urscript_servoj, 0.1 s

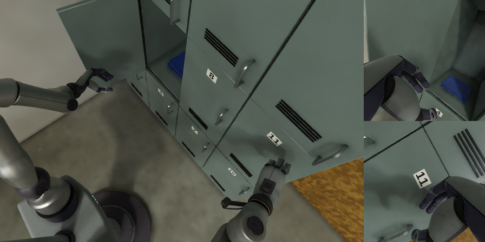R joints 0 21 95 -108 -2 58, 685 -256 1129, 55 -16 -82, 75 53 41, 42, tips 17 22 137, 25 81 138, 5 81 138, -15 82 134. L joints 23 5 139 6 -33 36, 446 441 950, 69 -33 -65, -47 -88 -5, 42, tips 16 -22 136, 25 -81 138, 6 -81 138, -15 -81 134. Camera 325 -173 1931, 27 27 -92, 82 -58 6
servoj([0.0029, 0.3670, 1.6563, -1.8786, -0.0432, 1.0075]) # right
rq_move(153) # right
set_thumb([0.017, 0.022, 0.137]) # right
set_index([0.025, 0.081, 0.138]) # right
set_middle([0.005, 0.081, 0.138]) # right
set_ring([-0.015, 0.082, 0.134]) # right
servoj([0.4030, 0.0903, 2.4347, 0.1129, -0.5836, 0.6282]) # left
rq_move(153) # left
set_thumb([0.016, -0.022, 0.136]) # left
set_index([0.025, -0.081, 0.138]) # left
set_middle([0.006, -0.081, 0.138]) # left
set_ring([-0.015, -0.081, 0.134]) # left

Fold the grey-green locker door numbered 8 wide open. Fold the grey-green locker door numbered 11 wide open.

servoj([0.0301, 0.3804, 1.6545, -1.7925, -0.1297, 0.8016]) # right
rq_move(152) # right
set_index([0.025, 0.080, 0.138]) # right
set_middle([0.005, 0.080, 0.137]) # right
set_ring([-0.015, 0.081, 0.134]) # right
servoj([0.2384, 0.1451, 2.3831, 0.3889, -0.6238, 0.4796]) # left
set_thumb([0.017, -0.022, 0.136]) # left
set_middle([0.005, -0.081, 0.138]) # left
set_ring([-0.015, -0.081, 0.133]) # left
